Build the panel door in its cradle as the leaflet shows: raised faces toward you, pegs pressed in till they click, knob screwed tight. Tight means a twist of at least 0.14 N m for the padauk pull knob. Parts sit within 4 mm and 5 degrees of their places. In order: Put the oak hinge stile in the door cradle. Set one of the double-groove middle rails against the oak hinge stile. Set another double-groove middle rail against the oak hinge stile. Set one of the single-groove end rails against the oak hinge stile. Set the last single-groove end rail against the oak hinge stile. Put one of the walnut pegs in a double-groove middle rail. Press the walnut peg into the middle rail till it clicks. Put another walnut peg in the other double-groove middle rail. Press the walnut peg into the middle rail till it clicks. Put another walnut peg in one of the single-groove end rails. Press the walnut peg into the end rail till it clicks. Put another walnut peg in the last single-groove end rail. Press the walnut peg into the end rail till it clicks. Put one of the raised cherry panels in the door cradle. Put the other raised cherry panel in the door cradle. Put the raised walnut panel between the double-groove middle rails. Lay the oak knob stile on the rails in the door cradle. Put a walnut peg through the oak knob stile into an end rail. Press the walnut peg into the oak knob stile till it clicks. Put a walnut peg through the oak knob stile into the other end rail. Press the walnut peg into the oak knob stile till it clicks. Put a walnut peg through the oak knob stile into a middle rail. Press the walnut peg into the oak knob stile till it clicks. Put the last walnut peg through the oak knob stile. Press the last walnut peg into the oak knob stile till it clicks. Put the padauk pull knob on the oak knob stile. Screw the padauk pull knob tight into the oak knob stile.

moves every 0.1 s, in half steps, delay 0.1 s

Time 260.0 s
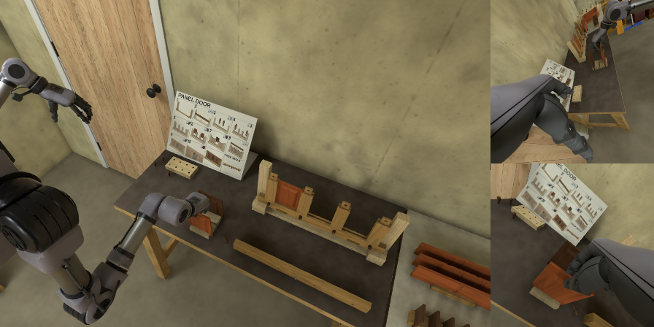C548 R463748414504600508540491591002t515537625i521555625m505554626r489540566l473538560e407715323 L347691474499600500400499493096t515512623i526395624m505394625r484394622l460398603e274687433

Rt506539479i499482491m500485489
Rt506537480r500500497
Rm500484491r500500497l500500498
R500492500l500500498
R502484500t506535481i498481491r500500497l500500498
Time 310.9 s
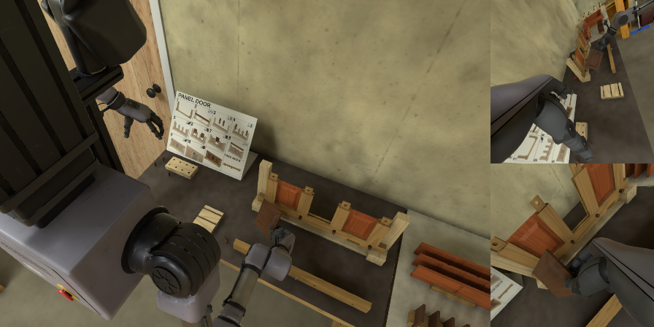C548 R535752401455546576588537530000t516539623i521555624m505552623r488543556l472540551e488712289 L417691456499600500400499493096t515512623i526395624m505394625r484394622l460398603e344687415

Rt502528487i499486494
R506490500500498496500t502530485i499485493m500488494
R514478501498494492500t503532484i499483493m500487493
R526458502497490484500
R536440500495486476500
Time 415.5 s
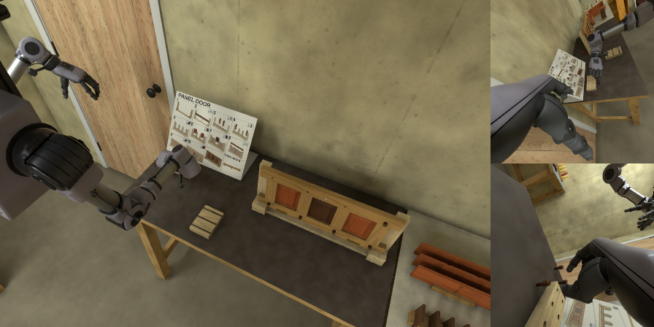C548 R420765486485578560405471514013t515527624i522566626m505544574r489540566l473538560e413712389 L342691510499600500400499493096t515512623i526395624m505394625r484394622l460398603e269687469

hold
R500508500
R500518500
R502528500
R502536500
R500536500
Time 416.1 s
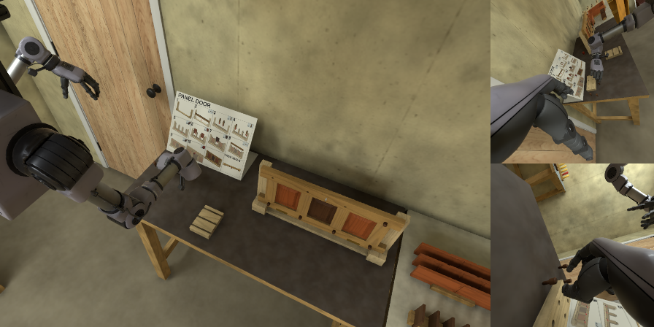C548 R420770486485578560405471514013t515527624i522566626m505544574r489540566l473538560e414712390 L342691510499600500400499493096t515512623i526395624m505394625r484394622l460398603e269687469

R500532500
R500524500
R500516498
hold
hold
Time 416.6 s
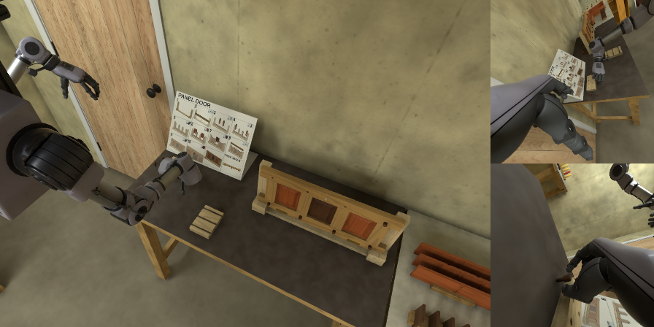C548 R420777486485578560405471514013t515527624i522566626m505544574r489540566l473538560e416711393 L342691510499600500400499493096t515512623i526395624m505394625r484394622l460398603e269687469

Rt500502500i500498500
Rt500506500i499495500
hold
Rt500505500i499495500
Rt500505500i499494500
Rt500504500
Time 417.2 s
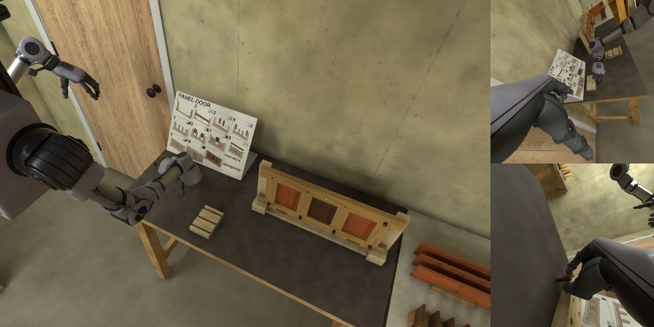C548 R420777486485578560405471514003t515533625i522559626m505544574r489540566l473538560e416711393 L342691510499600500400499493096t515512623i526395624m505394625r484394622l460398603e269687469

Rt500505500i499494500
Rt501503499i500496498m500500499l500500499
Rt501506498i499493497m500500497r500500497l500500497
hold
Rt501509498i499493498m500500497r500500497
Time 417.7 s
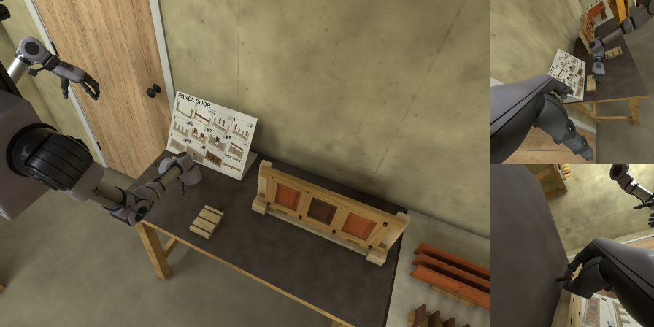C548 R420777486485578560405471514000t515535624i521556625m505544573r489540564l473538558e416711393 L342691510499600500400499493096t515512623i526395624m505394625r484394622l460398603e269687469

Rm500500497r500500497l500500498
Rt501507498m500500497r500500497l500500498
Rt502508498i500492498m500500497l500500498
R500494500t502512496i499487495m500500497r500501498l500501498
R500484500t503513496i499486495m500500497r500501498l500501498
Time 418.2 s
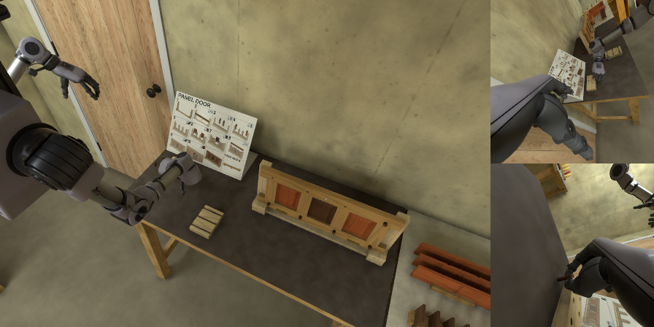C548 R420777486485578560405471514000t514537624i521556626m505544568r489540560l473538555e416711393 L342691510499600500400499493096t515512623i526395624m505394625r484394622l460398603e269687469

R502470500498502502500i499486494m500500497r500501497l500501498
R506460498496504504500m500500497l500501498
R512458495490508507500r500501498l500501498
R521462491481512513500
R531470488475518519500m500501499r500501499l500501499
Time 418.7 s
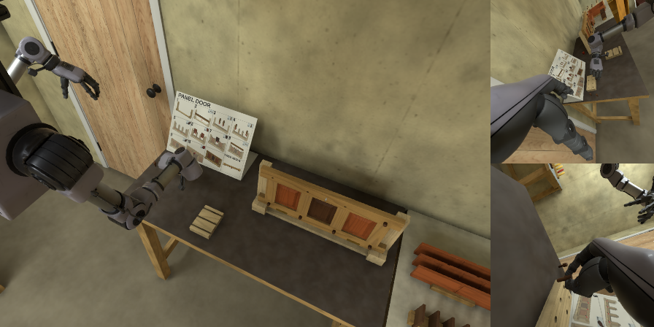C548 R423766485484582555408467522000t513537624i521554625m505544564r488542557l472539552e416712389 L342691510499600500400499493096t515512623i526395624m505394625r484394622l460398603e269687469

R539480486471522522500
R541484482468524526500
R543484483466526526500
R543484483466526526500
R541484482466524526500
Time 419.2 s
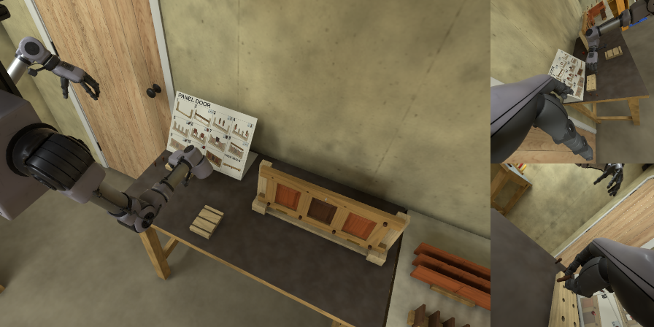C548 R432762480475590535424459550000t513537624i521554625m505545563r488542556l472540551e423712387 L342691510499600500400499493096t515512623i526395624m505394625r484394622l460398603e269687469

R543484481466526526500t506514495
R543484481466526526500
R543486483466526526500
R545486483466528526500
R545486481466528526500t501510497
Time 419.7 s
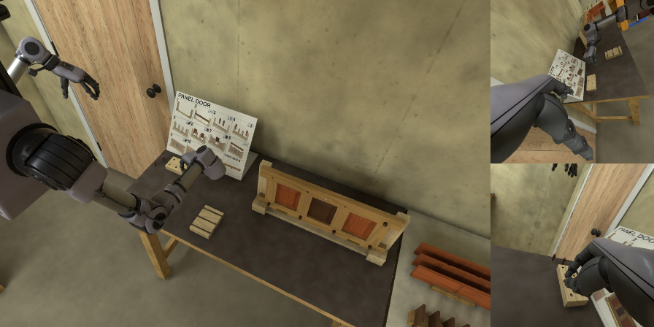C548 R445757473456589513453465581000t516541623i521550624m505545563r488542556l472540551e435709384 L342691510499600500400499493096t515512623i526395624m505394625r484394622l460398603e269687469

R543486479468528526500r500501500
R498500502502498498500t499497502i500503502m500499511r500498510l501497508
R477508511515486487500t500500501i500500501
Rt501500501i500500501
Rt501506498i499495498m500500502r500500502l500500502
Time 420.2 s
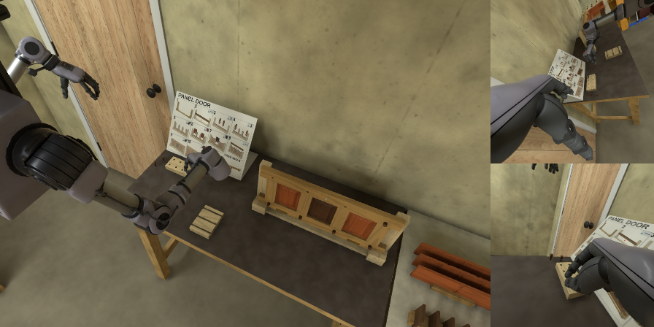C548 R446757472452587510458468585000t514540624i521552625m505543573r489540565l473537558e437708383 L342691510499600500400499493096t515512623i526395624m505394625r484394622l460398603e269687469

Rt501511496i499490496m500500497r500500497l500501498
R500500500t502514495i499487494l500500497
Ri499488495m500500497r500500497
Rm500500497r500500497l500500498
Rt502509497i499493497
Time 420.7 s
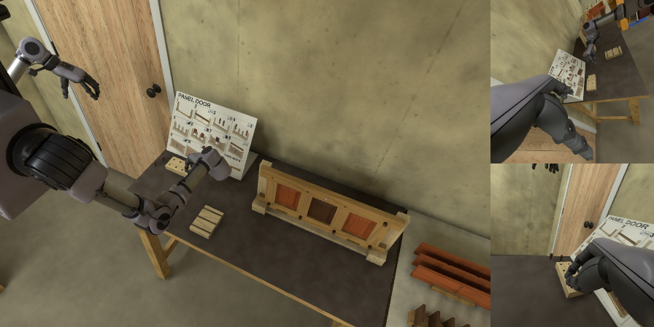C548 R447757472453588510458468585000t514543624i521550625m505544570r489540562l473537556e437708383 L342691510499600500400499493096t515512623i526395624m505394625r484394622l460398603e269687469

Rt502494502i501510503m500500499r500500499
Rt500476504i503530505m500500503r500500502
Rt498455501i504543502m500500505r500500504l500500502
Rt501453498i504543497m500500505r500500505l500500504
Rt502467496
Ri501516496
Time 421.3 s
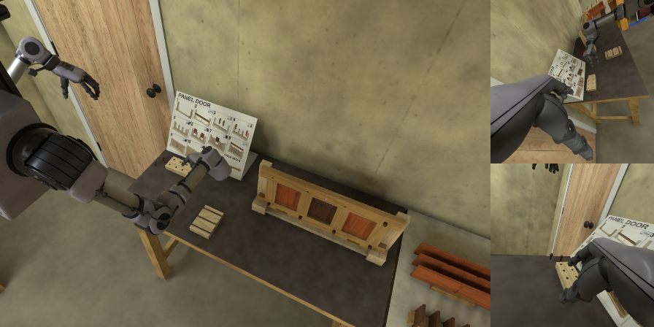C548 R447757472453588510458468585046t513505626i524589629m505543573r489540564l473538557e437708383 L342691510499600500400499493096t515512623i526395624m505394625r484394622l460398603e269687469

Rt501493498
Rt500497499
R500500500500502500500
R502502504498506502500
R504506506496512502500t500508502i500498501
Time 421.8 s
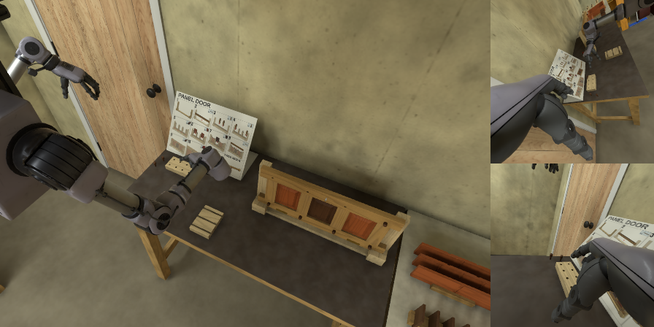C548 R447757472453588510459468585071t515488623i526605625m505544574r489540566l473538559e437708383 L342691510499600500400499493096t515512623i526395624m505394625r484394622l460398603e269687469

R507512512494524504500t500512501i500494501
R509518517490534505500t499514501i499491501
R511520523488540505500t500512496i499490500
R512522527488546505500t500511491i499490499
R513522525486548505500t500511487i499490495
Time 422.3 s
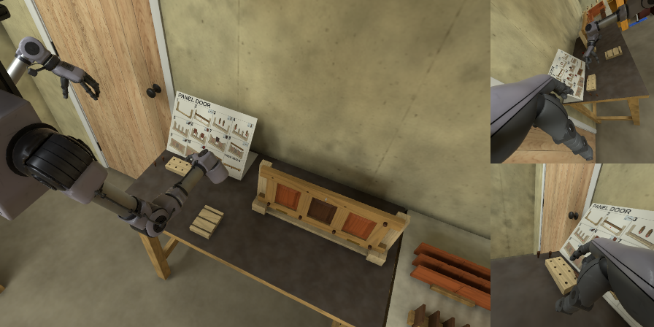C548 R449760476452586515483474595051t515503624i525595626m505544574r489540566l473538559e434710382 L342691510499600500400499493096t515512623i526395624m505394625r484394622l460398603e269687469

R513522525486548505500t500510487i499490490
R513522525488548505500t500510492i499490487
R511522523488546505500t500510497i499491489
R511520521488540505500t500508499i499491493
R509514519490530503500i499490498
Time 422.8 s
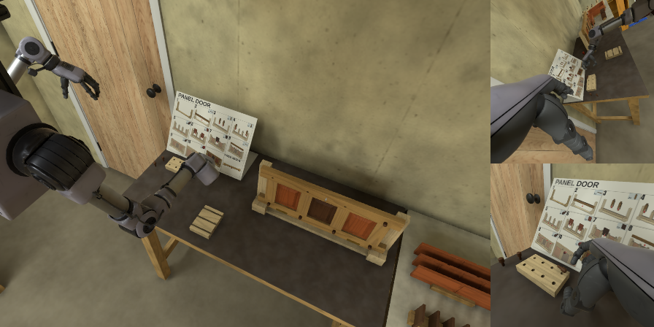C548 R453767484455586525531488594024t515521609i524577611m505544574r489540566l473538559e423712384 L342691510499600500400499493096t515512623i526395624m505394625r484394622l460398603e269687469

R505508512494522502500i499494499
R502506506496514500500i500495500
R500504502i500496500
Rt500501500
Rt500502500
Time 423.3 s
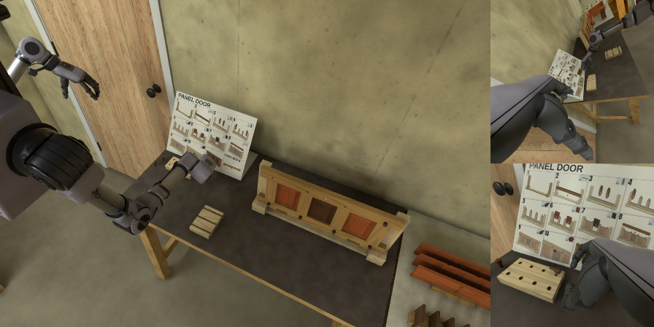C548 R454769486458586527544493590016t516525608i523568610m505544574r489540566l473538559e420712386 L342691510499600500400499493096t515512623i526395624m505394625r484394622l460398603e269687469

Rt500500499i500498499
Rt499500500i500500499 B500502500
Rt500500501i500501500 B500511500
Rt500501501 B500523501
Ri500500501 B500528501
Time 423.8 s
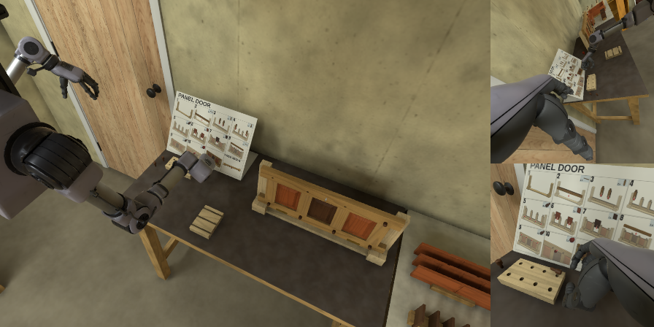C548 R452769487458587527544493590014t515526609i523566609m505544574r489540566l473538559e418712386 L340691511499600500400499493096t515512623i526395624m505394625r484394622l460398603e268687469

B500521501
hold
hold
hold
hold
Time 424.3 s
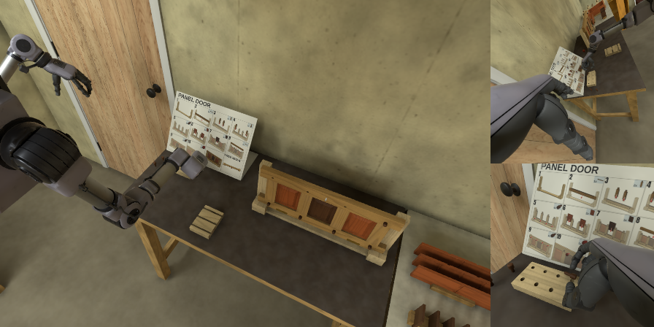C548 R445769491458587527544493590013t515526609i523566610m505544574r489540566l473538559e411712390 L333691514499600500400499493096t515512623i526395624m505394625r484394622l460398603e260687473

hold
hold
R502502502498504500500
R502504504498508502500
R502506508496514502500
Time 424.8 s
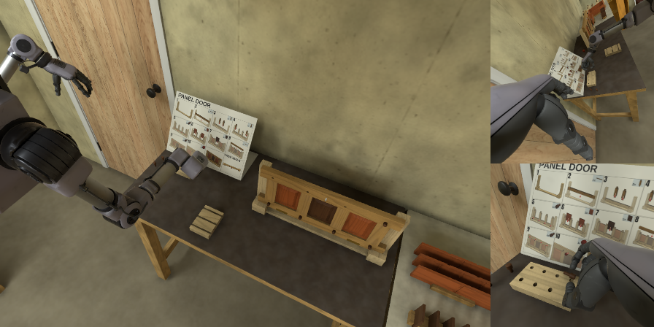C548 R445769491458587527546494589013t515526609i523566610m505544574r489540566l473538559e411712390 L333691514499600500400499493096t515512623i526395624m505394625r484394622l460398603e260687473

R505510512494522502500
R507514518492530504500
R509516519490532505500
R507514516490530503500
R505512514492526502500
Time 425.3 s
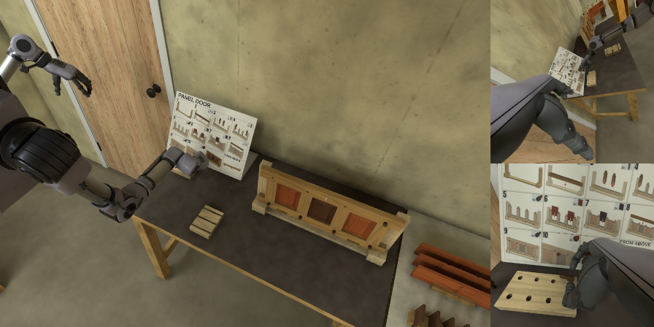C548 R447772495462587531565502576013t515526609i523566610m505544574r489540566l473538559e406712395 L333691514499600500400499493096t515512623i526395624m505394625r484394622l460398603e260687473

R504510508494518502500
R502506506496510500500
hold
R500500502500502500500
hold
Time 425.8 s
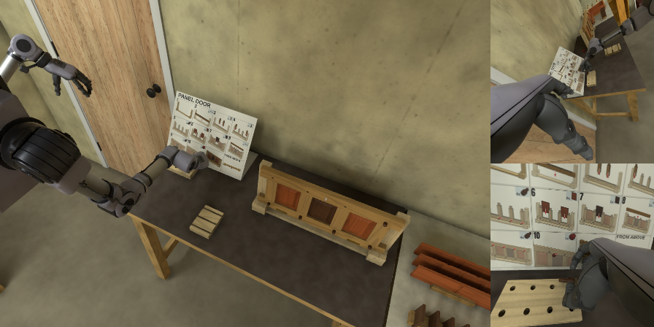C548 R448774497465588531574505567013t515526609i523566610m505544574r489540566l473538559e404711399 L333691514499600500400499493096t515512623i526395624m505394625r484394622l460398603e260687473

hold
R500506498
R500512498
R502518498
R502522500
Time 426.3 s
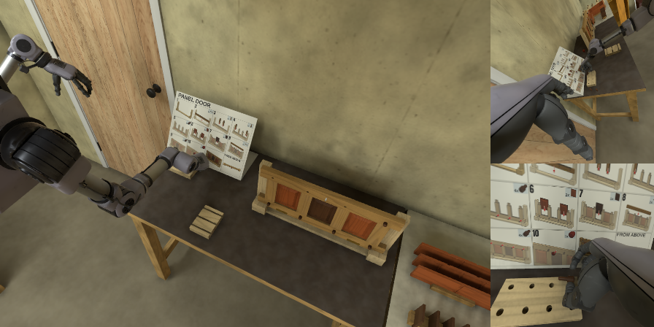C548 R448776497465588532574506567013t515526609i523566610m505544574r489540566l473538559e405710400 L333691514499600500400499493096t515512623i526395624m505394625r484394622l460398603e260687473

R500520498
R500514500
R500506500
hold
Rt500501500i500498500
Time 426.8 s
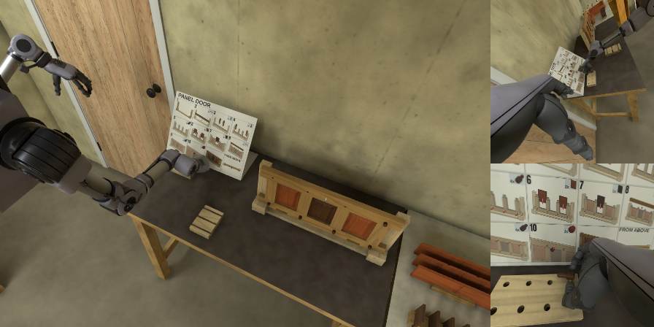C548 R449779497465588532574506567013t516527608i523566610m505544574r489540566l473538559e405710401 L333691514499600500400499493096t515512623i526395624m505394625r484394622l460398603e260687473

Rt499504500i499494500
hold
Rt499504500i499494499
Ri499494499
Ri500495500
Rt500503500i500495500
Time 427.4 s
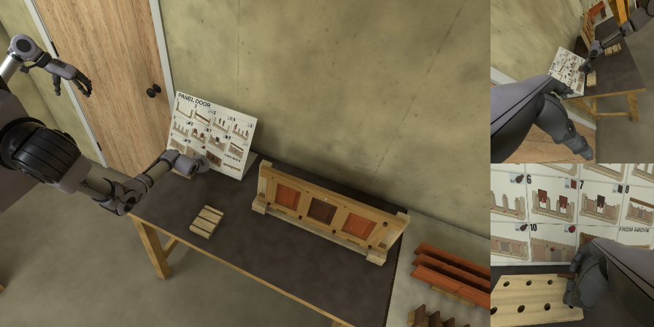C548 R449779497465588532574506567005t516531608i522557609m505544574r489540566l473538559e405710401 L333691514499600500400499493096t515512623i526395624m505394625r484394622l460398603e260687473

Rt500504500i500500501
Rt500501499i500498498
Rt500504498i500496496m500500497r500500497l500500498
Rt500505498i499492495
Rt500503499i500496498m500500497r500500497l500500497
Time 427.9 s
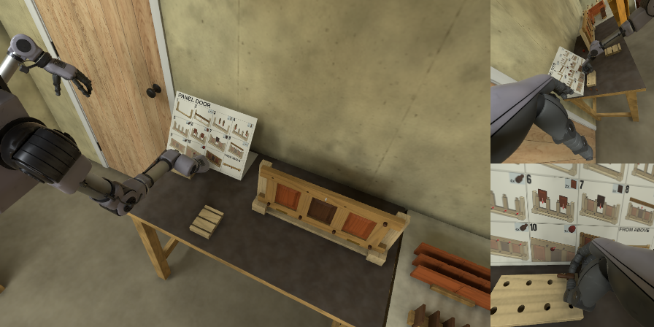C548 R449779497465588532574506567002t516532607i522555609m505544573r489540565l473538558e405710401 L333691514499600500400499493096t515512623i526395624m505394625r484394622l460398603e260687473

Rt500502500i500497500m500500497r500500497
Rm500500497l500500498
Rm500500497r500500497l500500498
Rt500504499i500496498m500500497r500500497l500500498
R498498500t500505499i499495497m500500497l500501498
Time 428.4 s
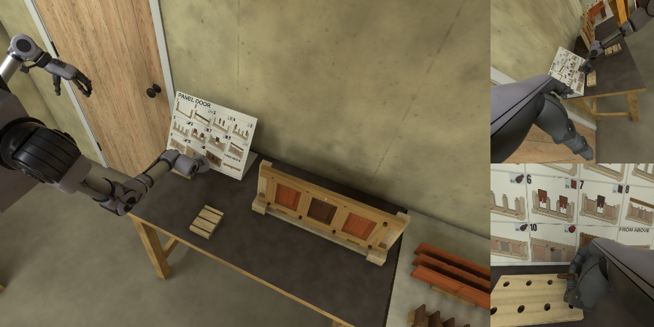C548 R449779497465588532574506567002t516532608i522554610m505544568r489540560l473538555e405710401 L333691514499600500400499493096t515512623i526395624m505394625r484394622l460398603e260687473

R498490498m500500497r500501498l500501498
R500476500m500500497r500501498l500501498
R504466498500502500500t501502499i500497499m500501498
R513460491498506504500m500501500r500501500l500501499
R523458477497512510500l500501500
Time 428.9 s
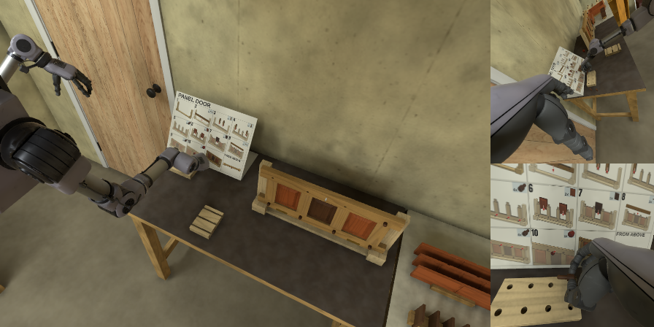C548 R449775497465588532574505567002t515532608i521554609m505544564r488541557l473539552e404711399 L333691514499600500400499493096t515512623i526395624m505394625r484394622l460398603e260687473

R542462464495518516500t501504499i500497498m500500502
R553468451493524520500l500500501
R563470444493528524500t501505498
R566474440492530526500t501503499
R568474440492530526500
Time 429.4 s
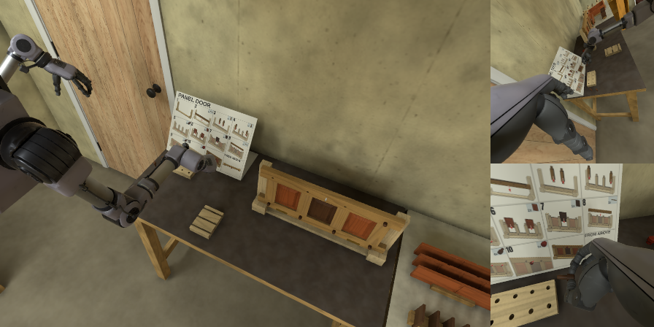C548 R462764484457583536585523548002t515532608i522554609m505544566r488542558l472539553e414712388 L333691514499600500400499493096t515512623i526395624m505394625r484394622l460398603e260687473

R570472438493528524500
R570470438493528524500r500500501
R570470438493528524500
R570470438493528524500
R570468438492530526500
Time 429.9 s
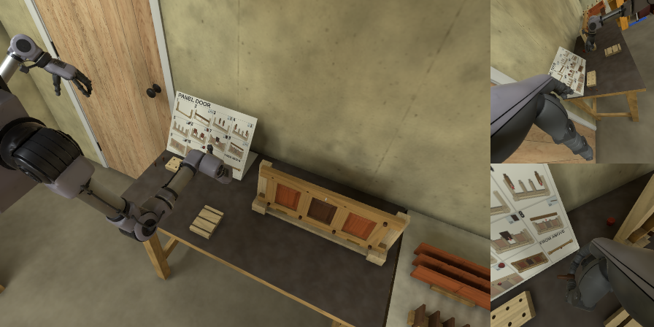C548 R479757469450575543587543524002t515532608i522554609m505544566r488542558l472539553e429709377 L333691514499600500400499493096t515512623i526395624m505394625r484394622l460398603e260687473

R568468440492530526500
R568466442492532526500
R563466446492532528500
R563466448490534529500
R563464450490534527500
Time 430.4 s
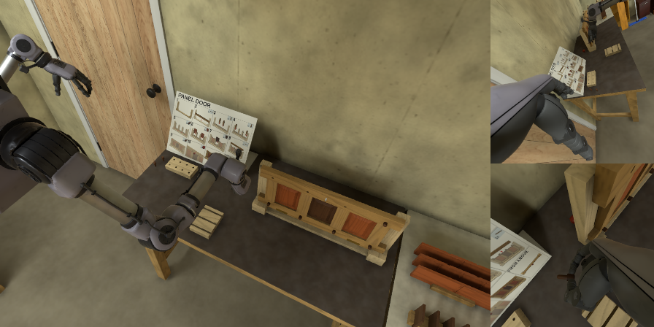C548 R497747453447566554576565496002t515532608i522554609m505544566r488542559l472539553e448699364 L333691514499600500400499493096t515512623i526395624m505394625r484394622l460398603e260687473

R561464450492532528500
R561462448492532528500
R561462448490532527500
R561460450490532527500
R561458452492532526500
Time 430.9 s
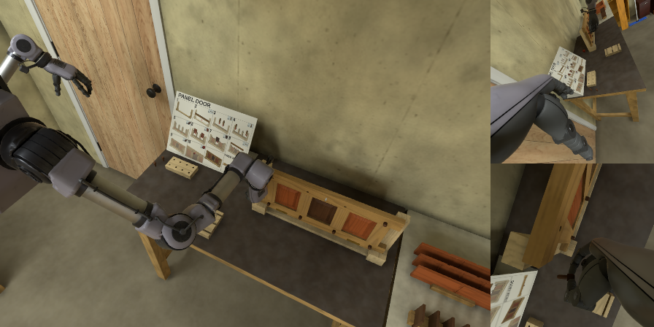C548 R513737439450556566551581469002t515532608i521554609m505544566r488542559l472539553e463684358 L333691514499600500400499493096t515512623i526395624m505394625r484394622l460398603e260687473

R554466465495526520500
R543478481495518516500
R528490498495512510500
R520496507498506504500
R509502511
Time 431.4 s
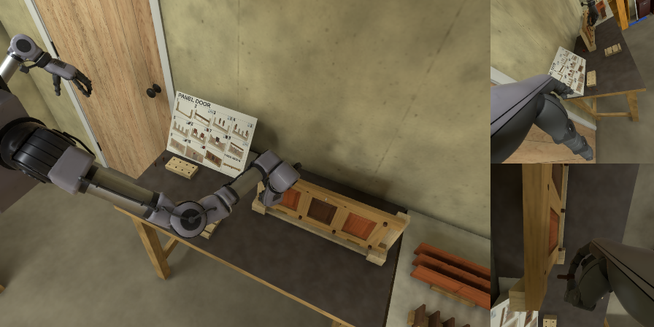C548 R527729431456551574527586456002t515532608i521554609m505544566r488542559l472539553e469676363 L333691514499600500400499493096t515512623i526395624m505394625r484394622l460398603e260687473

R504502508
R502502504
hold
hold
hold
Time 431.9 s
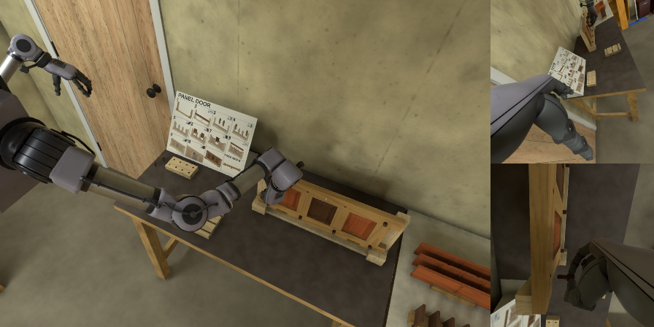C548 R528729433456551574527586456002t515532608i521554609m505544566r488542559l472539553e469677367 L333691514499600500400499493096t515512623i526395624m505394625r484394622l460398603e260687473

R500500502
R502500504
R504500506
R504500506502500502500
R504502506
R504500506
